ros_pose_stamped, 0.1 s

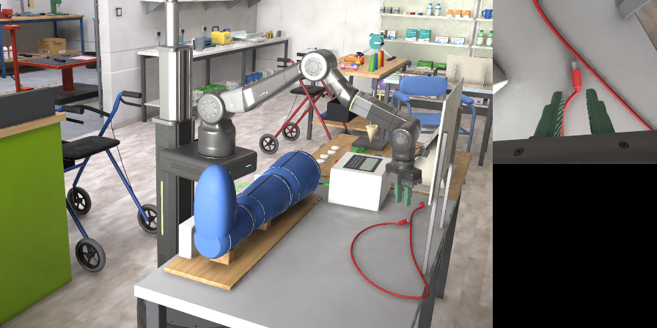R 784 60 87, 5 16 -99, 94 -35 -1, 26. Base. Camera 1315 -1582 737, -55 78 -31, 81 58 3
pose: {position: {x: 0.7843, y: 0.0600, z: 0.0875}, orientation: {x: -0.820, y: -0.566, z: -0.067, w: 0.052}}
gripper: {position: 0.0258}
base: {forward: 0.0000, left: 0.0000, turn_left: 0.000}

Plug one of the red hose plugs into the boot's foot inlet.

pose: {position: {x: 0.7851, y: 0.0601, z: 0.0755}, orientation: {x: -0.819, y: -0.567, z: -0.070, w: 0.051}}
base: {forward: 0.0000, left: 0.0001, turn_left: 0.000}
